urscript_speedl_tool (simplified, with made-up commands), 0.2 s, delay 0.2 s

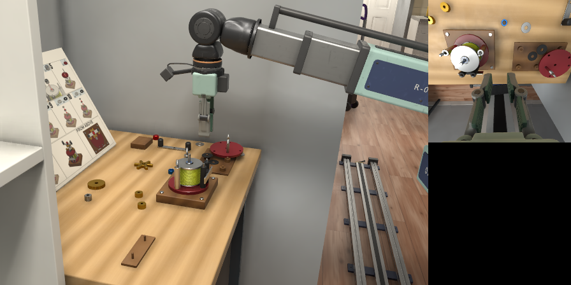R -4 328 933, 2 100 2, 19 -2 98, 26. Base. Camera 466, 2 36 93, 100 -4 0

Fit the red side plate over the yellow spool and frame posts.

speedl(in_tool([-0.061, 0.193, 0.069, -0.08, 0.01, -0.14]), a=5)
rq_move(186)
set_base([0.000, 0.000, 0.00])
